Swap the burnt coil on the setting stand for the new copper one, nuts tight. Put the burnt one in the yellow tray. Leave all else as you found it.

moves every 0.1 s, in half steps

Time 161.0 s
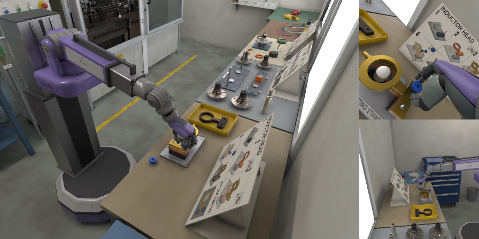C539 R511662411498600499597502475037t515522622i524574623m506574623r492531578l482532570e464609430

R500496498502376498500
R500496498504374499500
R498498498504374499500
R498498498504376499500
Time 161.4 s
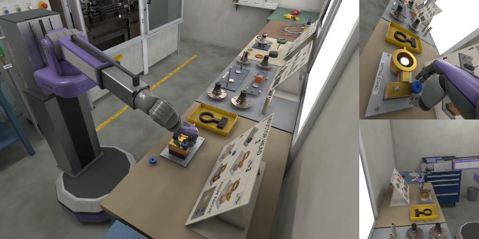C539 R511662410499600498583502556037t515522622i524574623m506574623r492531578l482532570e472609410

R498496500504374501500
R500496500504374503500
R500496500500374502500
R500496500498376500500
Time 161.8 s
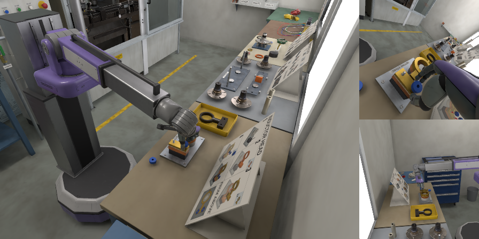C539 R511662410501600498512502599037t515522622i524574623m506574623r492531578l482532570e492609399

R498496502498408498500
R498496502500454500500
hold
hold
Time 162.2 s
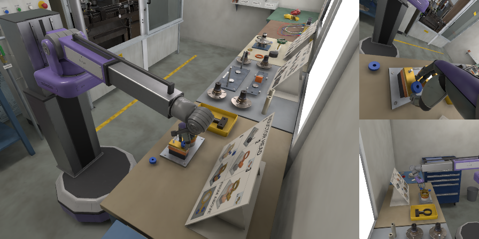C539 R511662410503600498472503596037t515522622i524574623m506574623r492531578l482532570e501609401

hold
R498498500500502500500t500501500i500499500m500497500
R498498502500504500500t500505500i500495500m500494500
R498498502500506500500t500508500i500492500m500491500
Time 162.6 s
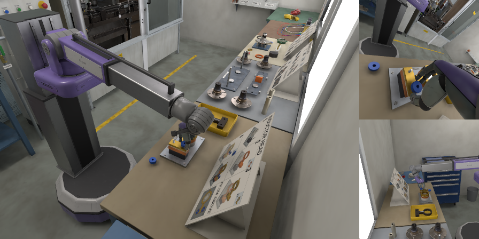C539 R511662410503600498473503596033t515523622i524572623m506571623r492531578l482532570e501609401

R498498500500506500500t500510500i500490500m500495500
R498498500500506500500t500508501i500491500m500494500
R498498500500508500500t500500499i499501500m500498499
R498498500500518500500t501506497i499498499m500494498r500499498l500500499
